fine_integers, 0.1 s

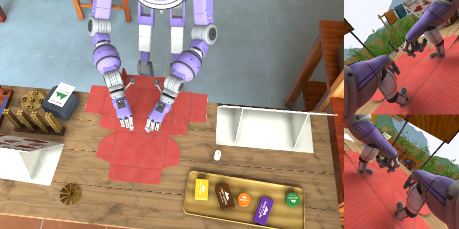R 649 -58 800, 31 14 -94, 86 38 34, 27, tips 16 17 106, 16 76 107, 6 43 74, -10 40 66. L 651 44 797, 30 -14 -94, -86 39 -33, 27, tips 16 -17 107, 16 -76 107, 6 -43 74, -10 -40 66. Base. Camera 1315 214 2142, -48 -6 -88, -10 100 -2
64949,-5841,80017,16007,24480,4306,2731,1648,1748,10641,1622,7618,10746,623,4339,7404,-1003,4034,6585,65112,4411,79743,-15782,24662,-4237,2735,1641,-1744,10661,1622,-7618,10746,568,-4339,7401,-988,-4021,6589,0,0,0

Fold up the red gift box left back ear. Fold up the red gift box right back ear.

64952,-6146,80017,16108,24401,4293,2755,1636,1744,10643,1578,7595,10751,623,4333,7405,-1005,4034,6591,65113,4815,79743,-15884,24584,-4224,2710,1646,-1737,10665,1578,-7595,10751,566,-4339,7409,-988,-4018,6640,3,1,0
